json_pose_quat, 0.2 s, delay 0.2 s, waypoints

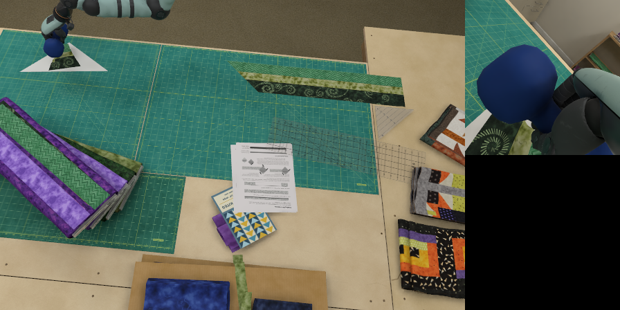R 207 -556 85, -2 -1 -100, 29 -96 0, 0, tips 15 39 121, 21 54 124, 5 49 123, -12 58 122, -32 68 109. Base. Camera 1276 208 1296, -47 -1 -88, -9 99 4
{"arm": {"position": [0.207, -0.556, 0.085], "rotation": [0.003, 0.989, 0.147, -0.011], "gripper": 0.000, "thumb": [0.015, 0.039, 0.121], "index": [0.021, 0.054, 0.124], "middle": [0.005, 0.049, 0.123], "ring": [-0.012, 0.058, 0.122], "little": [-0.032, 0.068, 0.109]}, "base": [0.000, 0.000, 0.000]}

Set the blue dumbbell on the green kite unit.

{"arm": {"position": [0.201, -0.561, 0.077], "rotation": [0.011, 0.988, 0.146, -0.049], "thumb": [0.020, 0.069, 0.106], "index": [0.020, 0.033, 0.115], "middle": [0.005, 0.045, 0.120], "ring": [-0.011, 0.053, 0.119], "little": [-0.032, 0.065, 0.109]}}
